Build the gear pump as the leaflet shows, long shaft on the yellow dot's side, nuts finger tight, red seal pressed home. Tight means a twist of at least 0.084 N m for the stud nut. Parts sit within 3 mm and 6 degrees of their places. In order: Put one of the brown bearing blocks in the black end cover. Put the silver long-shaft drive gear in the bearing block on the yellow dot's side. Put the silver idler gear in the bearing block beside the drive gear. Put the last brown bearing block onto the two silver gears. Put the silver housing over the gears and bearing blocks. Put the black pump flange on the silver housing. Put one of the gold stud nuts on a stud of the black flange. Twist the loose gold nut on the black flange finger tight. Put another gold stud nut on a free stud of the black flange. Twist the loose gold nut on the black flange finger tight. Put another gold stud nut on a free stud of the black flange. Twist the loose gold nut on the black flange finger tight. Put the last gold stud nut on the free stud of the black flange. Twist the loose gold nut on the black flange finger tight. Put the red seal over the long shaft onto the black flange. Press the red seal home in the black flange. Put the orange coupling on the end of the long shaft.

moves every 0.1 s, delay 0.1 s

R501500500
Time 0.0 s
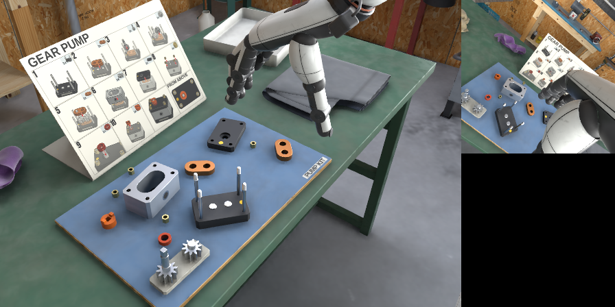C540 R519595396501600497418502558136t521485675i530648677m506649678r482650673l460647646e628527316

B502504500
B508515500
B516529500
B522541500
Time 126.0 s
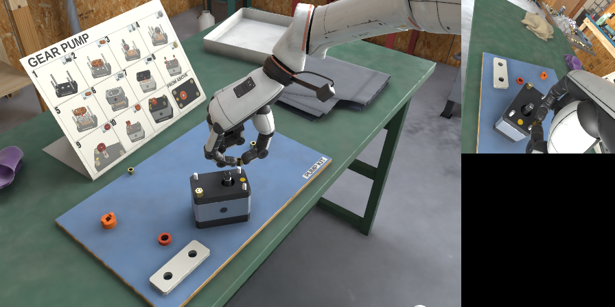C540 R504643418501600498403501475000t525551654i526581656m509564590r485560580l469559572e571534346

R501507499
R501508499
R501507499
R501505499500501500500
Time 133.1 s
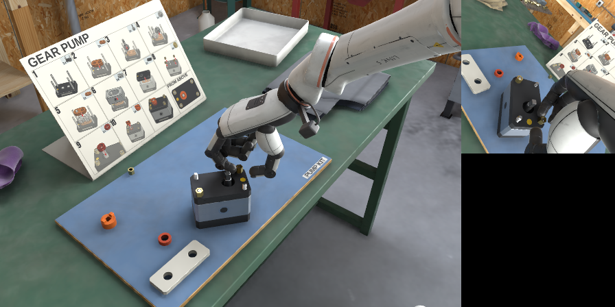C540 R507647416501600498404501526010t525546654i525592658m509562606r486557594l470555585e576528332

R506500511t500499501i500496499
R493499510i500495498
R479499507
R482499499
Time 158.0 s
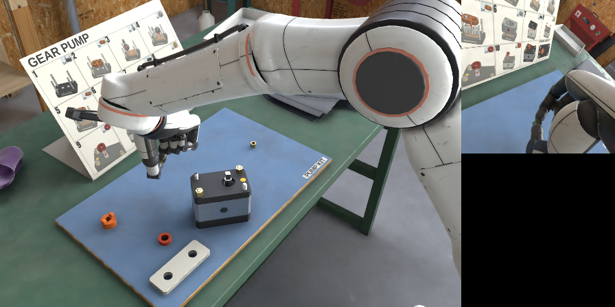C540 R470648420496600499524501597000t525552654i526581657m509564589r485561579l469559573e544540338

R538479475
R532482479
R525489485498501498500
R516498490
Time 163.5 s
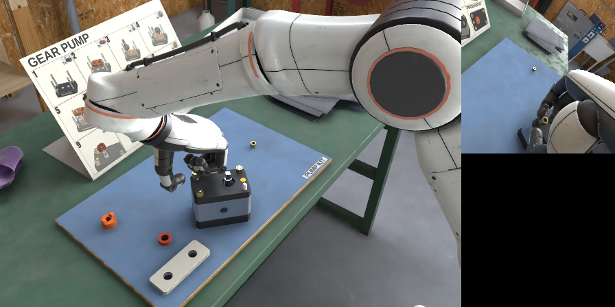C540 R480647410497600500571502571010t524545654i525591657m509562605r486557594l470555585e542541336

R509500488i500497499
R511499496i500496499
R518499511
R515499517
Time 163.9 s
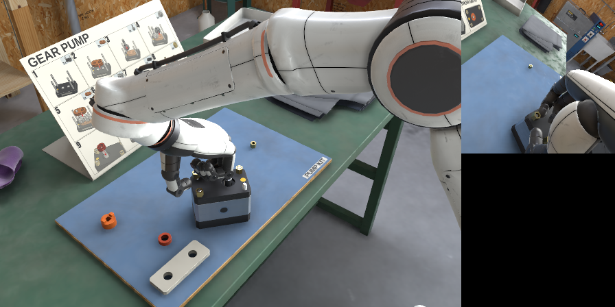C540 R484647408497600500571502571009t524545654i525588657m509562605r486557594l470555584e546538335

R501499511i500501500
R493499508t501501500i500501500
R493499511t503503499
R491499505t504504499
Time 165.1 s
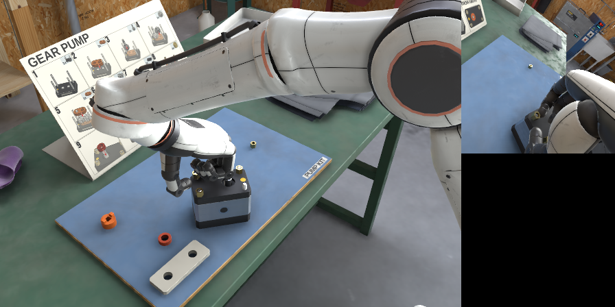C540 R484648408497600500571502571009t524545654i525589656m509562605r486557594l470555584e546538335

R501499511
R492499508i500501500
R493499511
R490499505t504504499
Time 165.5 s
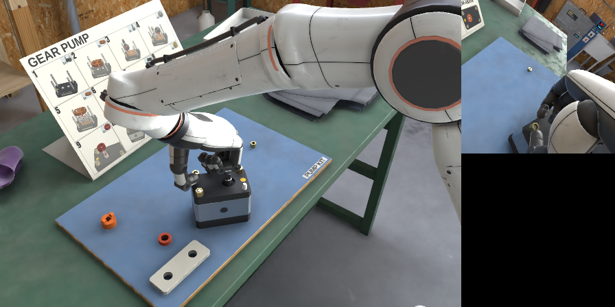C540 R485648412497600500570502571013t522541655i525589656m509562605r486557594l470555584e544540337

R483499491
R487499484t503505498i500499500
R501499488t500501500
R510499491t499499500
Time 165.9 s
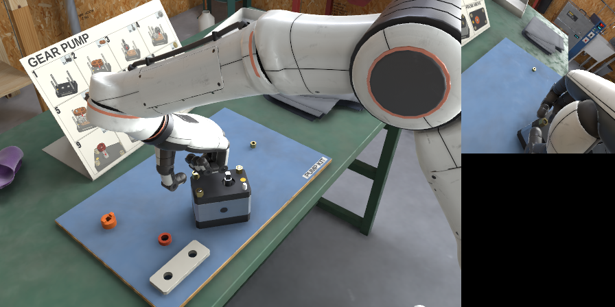C540 R480648410498600500571501571009t526546654i525590657m509562605r486557594l470555584e542541336

R509499488
R510499496
R517499511i500497499
R514500516
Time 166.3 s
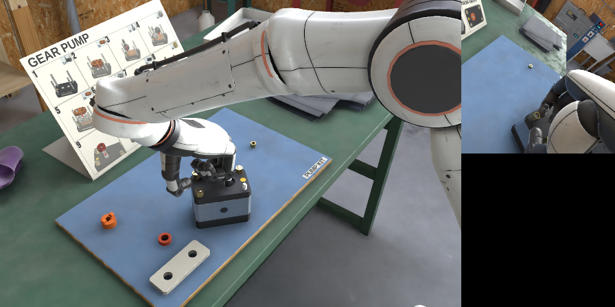C540 R484648408497600500571502571009t525545654i525589657m509562605r486557594l470555584e546538335

R502499510i500499500
R494498507i500501500
R494498511t502503500
R490499504
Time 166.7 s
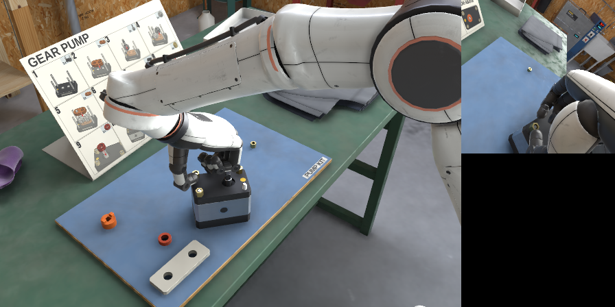C540 R485648412497600500571502571013t522541655i525589657m509562605r486557594l470555584e544540337

R484499490t503506499
R488499483t502505499i500499500
R501499489t500501500
R509499491t499499500
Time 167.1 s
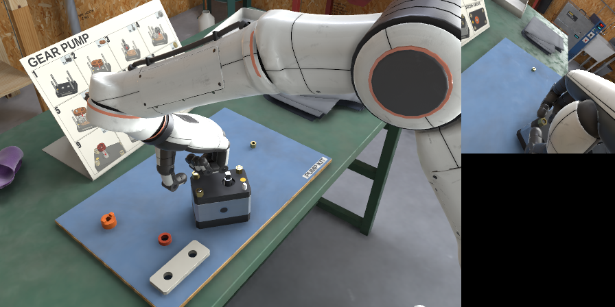C540 R480647410498600500571501571009t525546655i525591657m509562605r486557594l470555584e542540336

R508499489
R511499496i500497499
R519500511
R516500517
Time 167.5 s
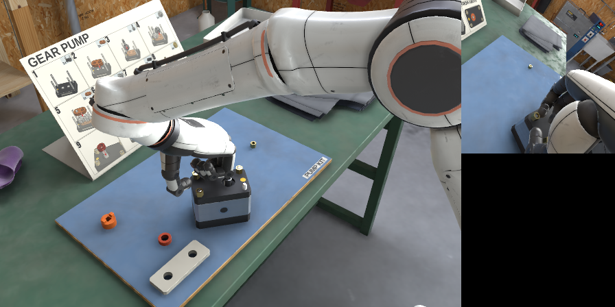C540 R484647408497600500571502571009t524545655i525589657m509562605r486557594l470555584e546538335

R501499511
R492499508i500501500
R493499511t503503499
R490499505t504504499
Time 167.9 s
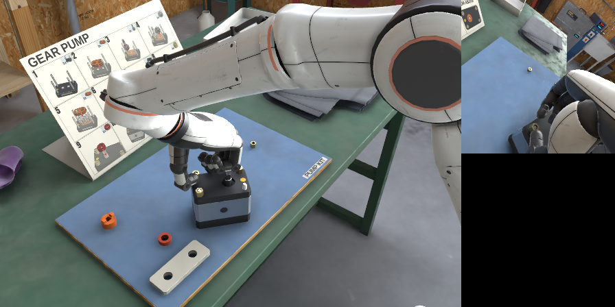C540 R485648413497600500570502571013t521541656i525589657m509562605r486557594l470555584e544540337

R483499490t505507498
R487499482i500499500
R501499487t500501500
R510499490t498499500
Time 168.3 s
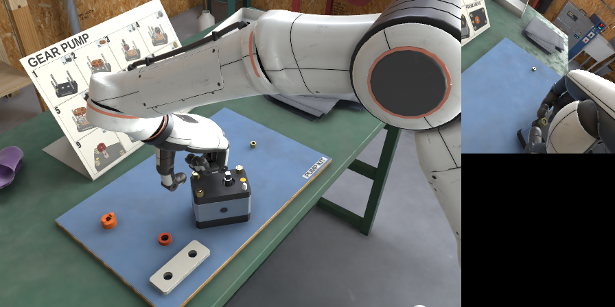C540 R480647410498600500571501571009t526546654i525591658m509562605r486557594l470555584e542541336

R509499488
R511499496i500497499
R518500512t500499500i500496498
R515500518i500498499
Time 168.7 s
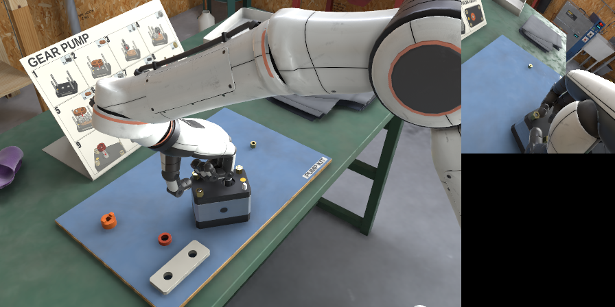C540 R485648409497600500571502571009t524545654i525588656m509562605r486557594l470555584e546538335

R502499511
R493498508i500500501
R494499511t503503499
R496499505t503505499
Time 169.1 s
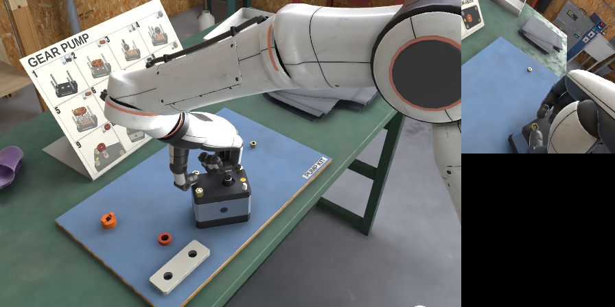C540 R485648413497600500570502571013t522541656i525588657m509562605r486557594l470555584e544540337

R497499491
R498498486t502507498i500500499
Rt501505498
R500499498t499500500
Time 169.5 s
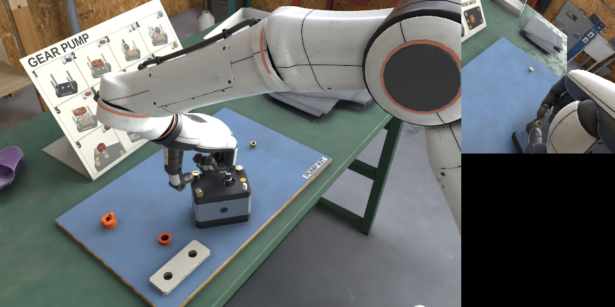C540 R483647410497600500571502571007t525546654i525588657m509562605r486557594l470555584e544539335

Rt499498501
hold
hold
Rt500499500
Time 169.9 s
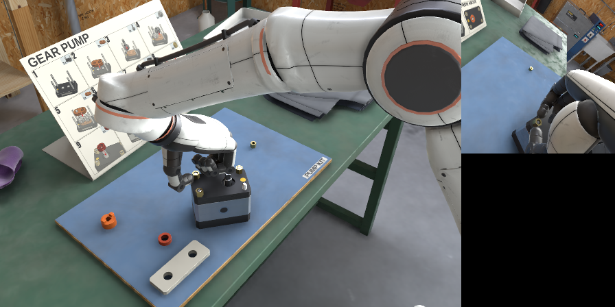C540 R483647410497600500571502571009t524545655i525588656m509562605r486557594l470555584e544540336

R501499499
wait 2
R501499501
R498499504
R495500507
R491500501
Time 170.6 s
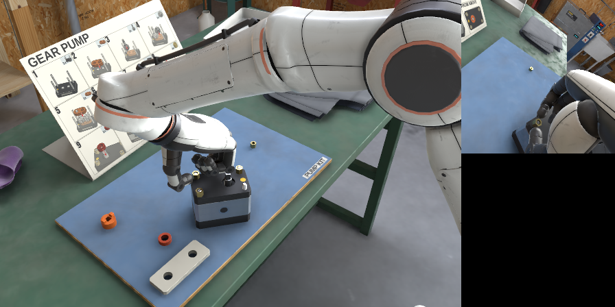C540 R482647411497600500571502571009t524545655i525588656m509562605r486557594l470555584e543541336

R491499493
R499498491
R508499492
R510500490
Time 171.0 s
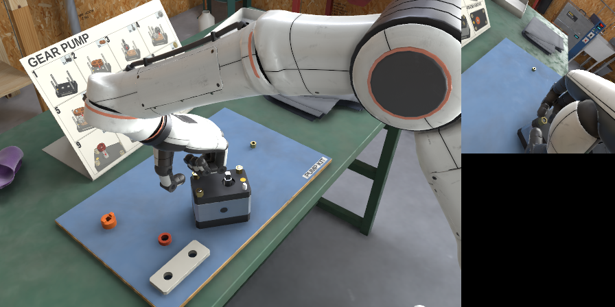C540 R480647410498600500571502571010t524545655i525591657m509562605r486557594l470555584e543540335

R508500490i500496499
R513499502
R519499515i500496499
R510499515i500499500
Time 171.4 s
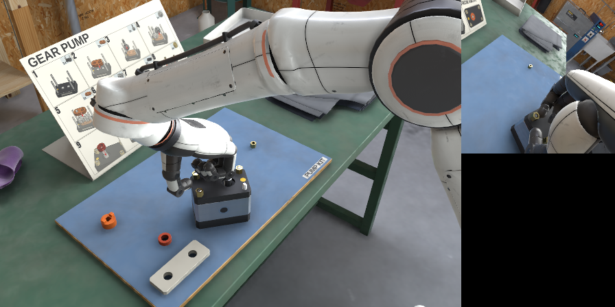C540 R485647409497600500571502571009t524544655i525588656m509562605r486557594l470555584e546538335

R496499508
R492499508t502503499i500501500
R493499510
R487499499500501500500t503505499
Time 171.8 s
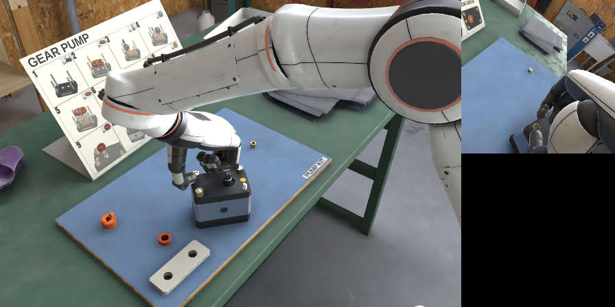C540 R484647413497600500571502571013t523541656i525588656m509562605r486557594l470555584e544540337

R482498485
R492499483
R506499490t500499500
R511500490
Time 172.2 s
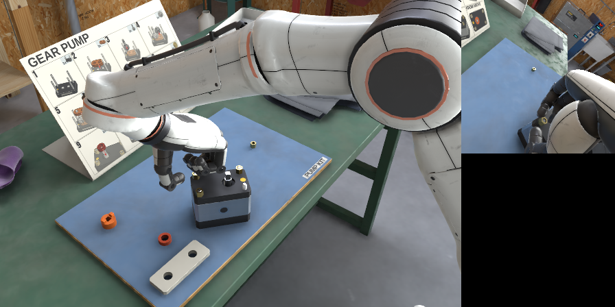C540 R480647410498600500571501570009t525546655i525592657m509562605r486557594l470555584e542541336

R509499490t499499500i500496499
R514500501
R519500515i500496499
R511500516
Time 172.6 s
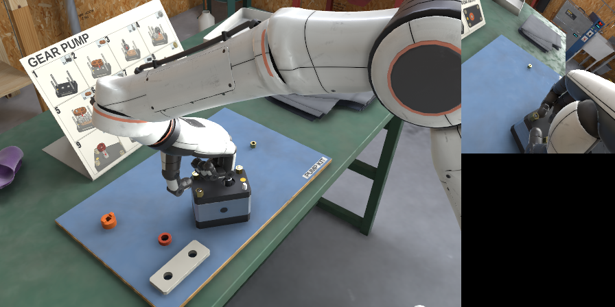C540 R485647409497600500571502570009t524545655i525588657m509562605r486557594l470555584e546538335

R497500509i500501500
R492500509t502503499i500501500
R493499510t504503499
R488498499t504505499
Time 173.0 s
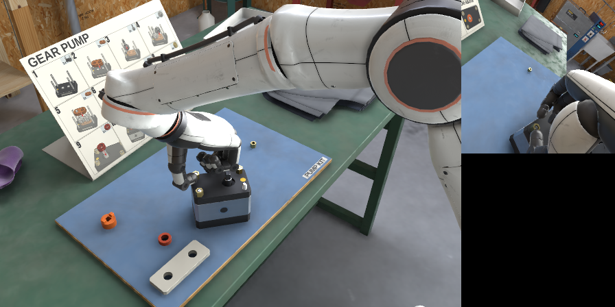C540 R484648413498600500571502570013t522541656i525589657m509562605r486557594l470555584e544540337

R483498486t503506498
R492499483t501502499
R506498489t499499500
R511499490i500497499
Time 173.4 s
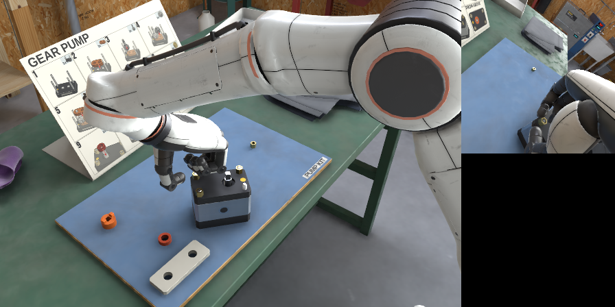C540 R480647410498600500571501570009t526546654i525591657m509562605r486557594l470555584e543540336

R508499490
R512499501i500496499
R518499514
R510499515
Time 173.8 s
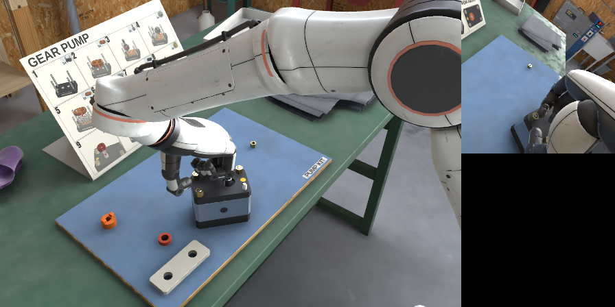C540 R485647409497600500571502570009t524545654i525588657m509562605r486557594l470555584e546538335

R497500509i500501500
R492500508i500501500
R494500509
R489500499t503503500
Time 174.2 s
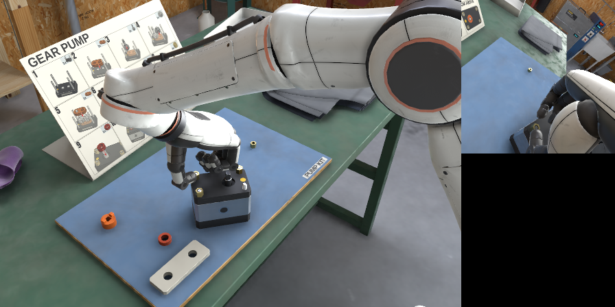C540 R484647413497600500571502570012t523542655i525589657m509562605r486557594l470555584e544540337

R484500486t503504499
R492500485t501502500
R505500492t499500500
R509500490i500497499
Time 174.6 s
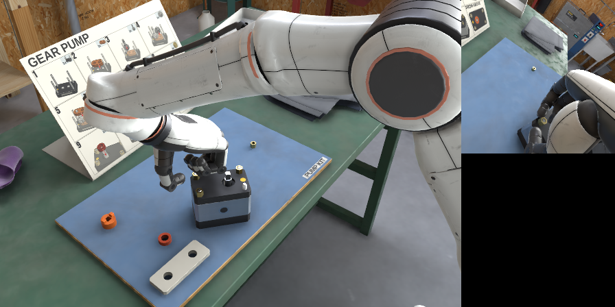C540 R480648410498600500571502570010t525545655i525591657m509562605r486557594l470555584e542541336

R508499489i500497499
R514499501i500496499
R519500514
R510500515
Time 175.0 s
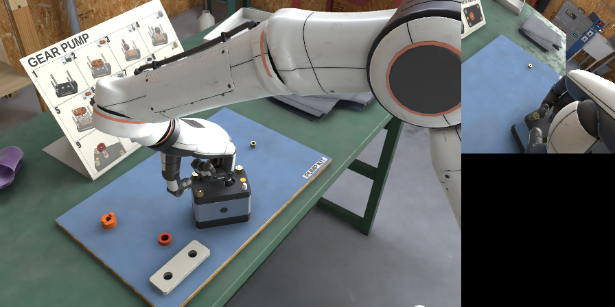C540 R485648409497600500571502570009t524545655i525588657m509562605r486557594l470555584e546538335

R497499509i500501500
R493498509i500501500
R494498510t503503499
R489499498
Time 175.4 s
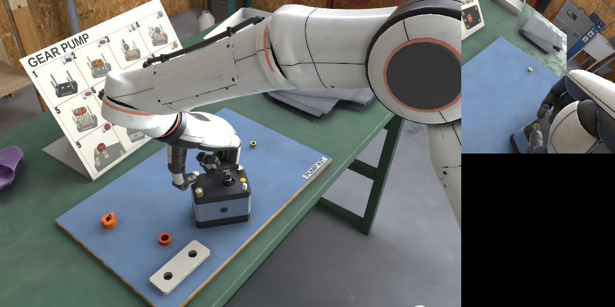C540 R484648413498600500571502570013t523541656i525589657m509562605r486557594l470555584e544540337

R484499486t503506498
R492499484t501502499
R505498490
R510499489t499499500i500497499
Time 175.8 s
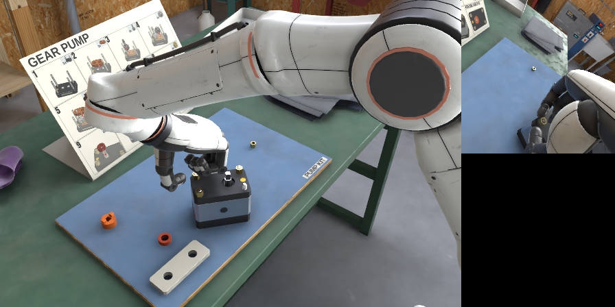C540 R480648410498600500571502570009t525546654i525591657m509562605r486557594l470555584e543540336

R509499490i500496499
R513499502
R518500516
R510500516
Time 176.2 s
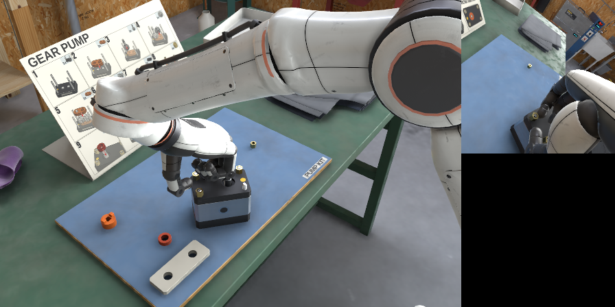C540 R486648410497600500571502570009t524545654i525588657m509562605r486557594l470555584e546538335

R497499509i500501500
R493499508
R493499509t503503500
R488499498t504505500
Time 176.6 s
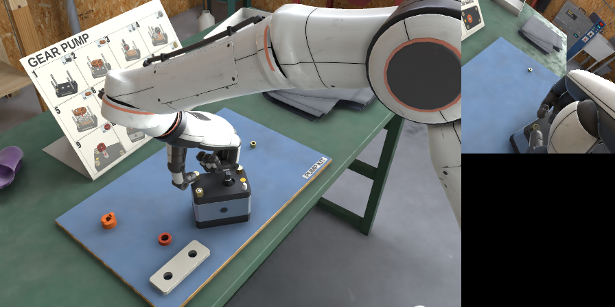C540 R484647413497600499571502570013t522541655i525589657m509562605r486557594l470555584e544540337

R483499485t504506499
R492499484t501502500
R506498491t499499500
R510500490i500496499
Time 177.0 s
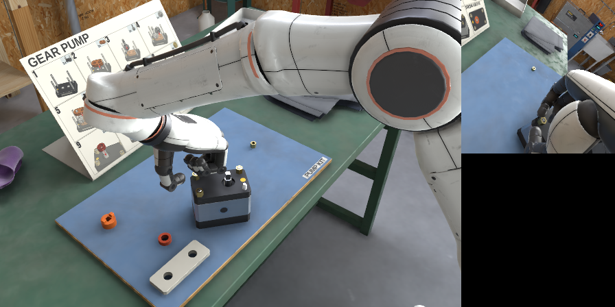C540 R480647409498600500571502570009t526546655i525592658m509562605r486557594l470555584e543540336

R507500489i500496499
R504500499
R503499511i501495498
R502500511
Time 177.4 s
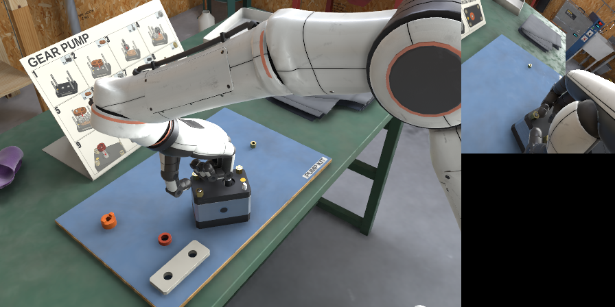C540 R483647409497600500571502570009t525545655i525588657m509562605r486557594l470555584e544540335

hold
Ri500501500
R501498500
R501499500500499500500
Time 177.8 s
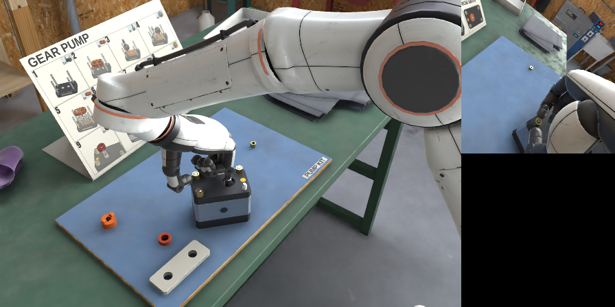C540 R483648410497600500571502570008t525545655i525587656m509562605r486557594l470555584e544540336

R501499500500494500500
R502499501500489500500i500501501
R502498501500487500500
R502498501500487501500
